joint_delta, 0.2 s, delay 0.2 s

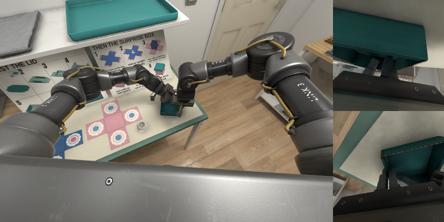R joints 88 5 -116 96 -64 -19 1, 520 -58 31, 26 -1 -97, 1 100 -1, 5. L joints 69 15 -94 71 -40 14 50, 557 -40 23, -5 -71 -71, 100 -7 0, 0. Torso joints 754. Base. Head 3 59. Camera 118 4 635, 52 3 -85, 6 -100 0

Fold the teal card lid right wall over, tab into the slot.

R500501500500503499496519 L497495497490501502497501 B500500500 E499500
